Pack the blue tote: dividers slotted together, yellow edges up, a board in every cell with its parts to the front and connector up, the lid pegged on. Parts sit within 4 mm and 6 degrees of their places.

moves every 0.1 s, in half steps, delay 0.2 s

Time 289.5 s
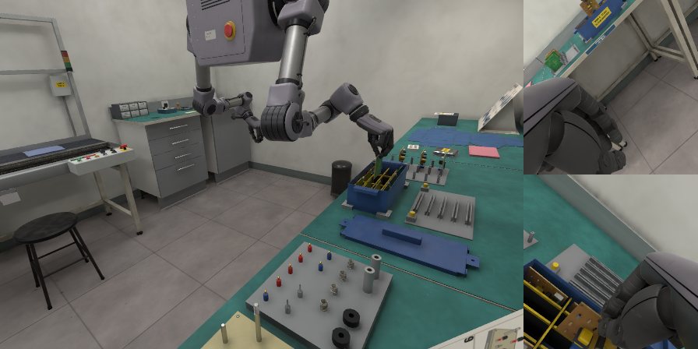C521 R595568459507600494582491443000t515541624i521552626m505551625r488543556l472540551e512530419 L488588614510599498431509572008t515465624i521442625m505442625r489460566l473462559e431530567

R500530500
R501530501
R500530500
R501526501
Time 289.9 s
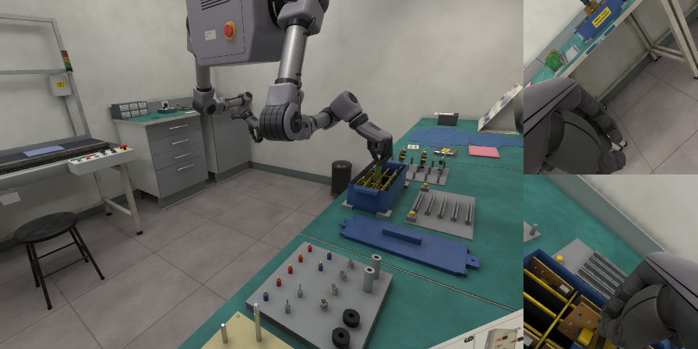C521 R595575458507600495582491443000t515541624i521552626m505551625r488543556l472540551e511530420 L488588614510599498431509572008t515465624i521442625m505442625r489460566l473462559e431530567

R500518500
R500510500
R500506500
hold
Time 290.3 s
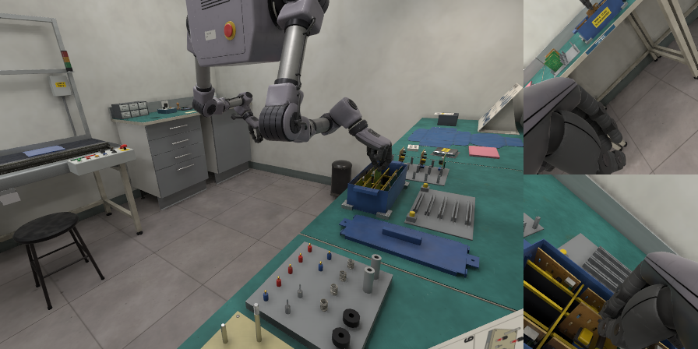C521 R595579459507600494582491443000t515541624i521552626m505551625r488543556l472540551e511530420 L488588614510599498431509572008t515465624i521442625m505442625r489460566l473462559e431530567

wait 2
R500500500
R500504500501500501500
R500510500503500503500
R500514500503500503500
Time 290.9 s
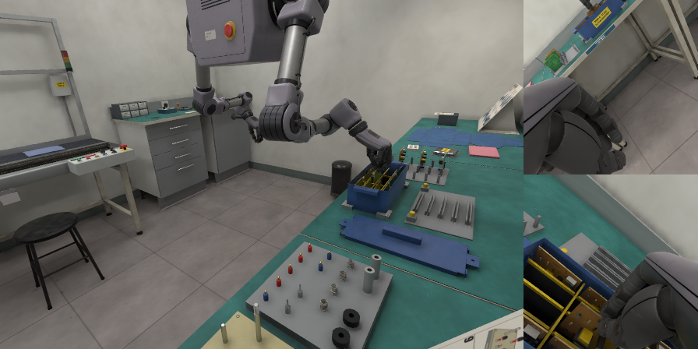C521 R595580459507600495582491443000t515541624i521552626m505551625r488543556l472540551e511530420 L488588614510599498431509572008t515465624i521442625m505442625r489460566l473462559e431530567

R500516500504498504500
R499516501504498504500
R500516500503498506500
R499514501
